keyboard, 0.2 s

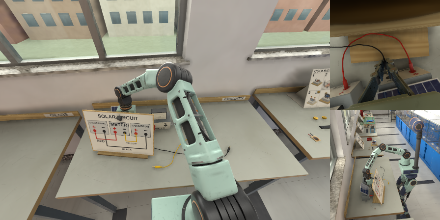R -221 674 475, -2 97 -23, -100 -4 -7, 11. Base. Camera 729, 0 71 71, 100 0 0

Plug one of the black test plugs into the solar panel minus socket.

> x5
